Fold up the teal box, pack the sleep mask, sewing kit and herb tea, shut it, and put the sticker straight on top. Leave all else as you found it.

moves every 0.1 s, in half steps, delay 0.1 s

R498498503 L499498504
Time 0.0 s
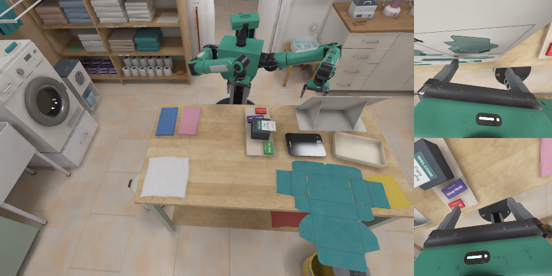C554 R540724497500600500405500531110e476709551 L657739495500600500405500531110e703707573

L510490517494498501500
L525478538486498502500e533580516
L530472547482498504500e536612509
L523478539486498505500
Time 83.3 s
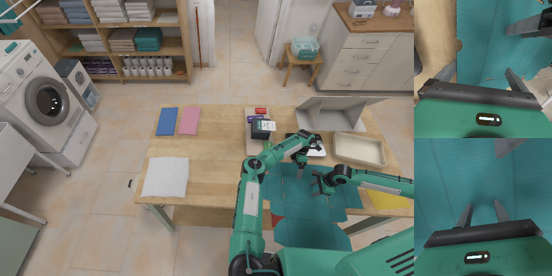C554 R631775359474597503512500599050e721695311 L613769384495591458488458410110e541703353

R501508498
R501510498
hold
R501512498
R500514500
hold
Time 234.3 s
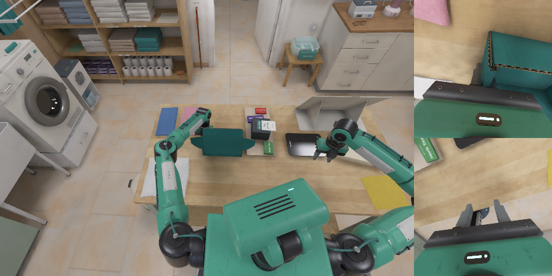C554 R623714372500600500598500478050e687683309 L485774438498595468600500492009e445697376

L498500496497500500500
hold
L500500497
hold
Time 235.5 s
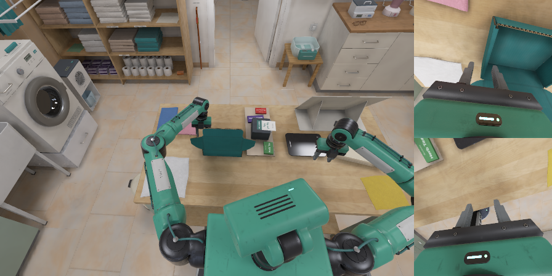C554 R623714372500600500598500478050e687683309 L480748437497597475600501492042e430681372

L429436493514500498503
L428438490516500499500
L431438482516500499504e435468457
L436438469513500499500e435468453
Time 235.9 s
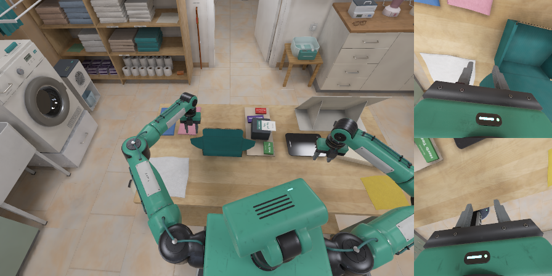C554 R623714372500600500598500478050e687684309 L466735436499599486600500492049e414674363

L439440461511500498503
L439440458511500498500
L441440459511500498503
L446440458512500501500
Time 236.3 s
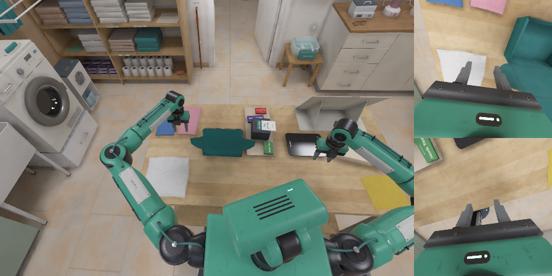C554 R623714372500600500598500478050e687684309 L452723428500600495600500492055e400670351

L475450452510500500503
L522462446508500499500
L557470442507500500500e491486486
L569470439507500500500e499482494
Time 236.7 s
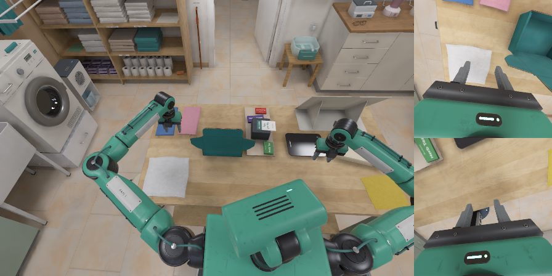C554 R623714372500600500598500478050e687684309 L451713418500600503600500492058e393667343

L570470437506500499505e501484498
L567470438506500499500
L566472439506500499500
L566474437507500498500
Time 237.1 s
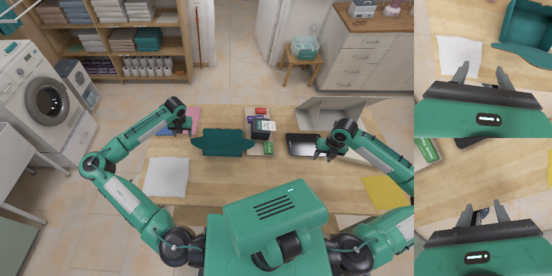C554 R623714372500600500598500478050e687684309 L465707405500600508600501492063e394664343

L566472437507500498505
L566472437507500500500
L566472439507500500500e523472519
L566472439507500498500e526470519
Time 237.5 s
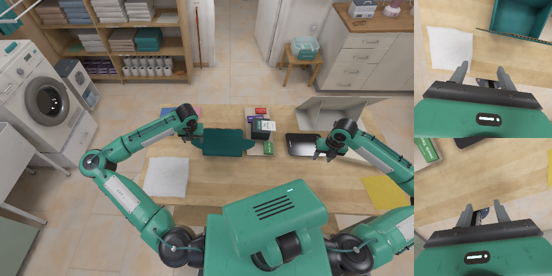C554 R623714372500600500598500478050e687684309 L479702392500599514600501493068e397660345

L552478452504500498500
L525488476
L505496494500500500505
hold
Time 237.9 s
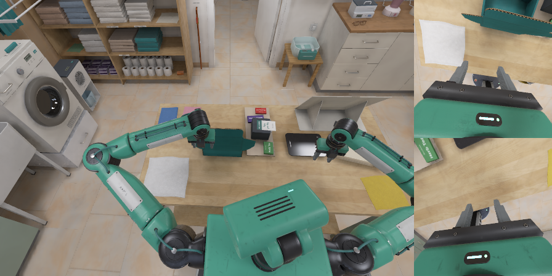C554 R623714372500600500598500478050e687684309 L488698385501599517600500493068e400657348

L497500498500502500497
hold
hold
hold
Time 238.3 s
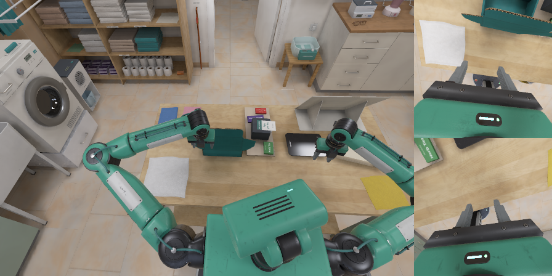C554 R623714372500600500598500478050e687684309 L488698385501599517600501492070e400657347

B500502500
B499506500
B497511500
B494518500
